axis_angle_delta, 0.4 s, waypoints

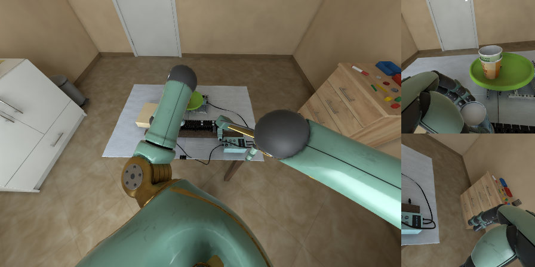R 323 64 1073, 0 0 -100, 100 0 0, 81, tips 13 -10 103, 18 89 104, 3 89 105. L 319 444 855, 55 -13 -83, -23 -97 0, 36, tips 13 -14 105, 18 -62 106, 3 -63 105. Camera 103 55 1381, 37 39 -85, 73 -69 0

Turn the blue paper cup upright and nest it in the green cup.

right position: 0.0 0.0 0.0
left position: 0.0 -0.1 1.6; gripper: 1.7; thumb: 0.0 -0.9 -0.1; index: -0.1 0.7 -0.1; middle: 0.0 0.3 -0.1
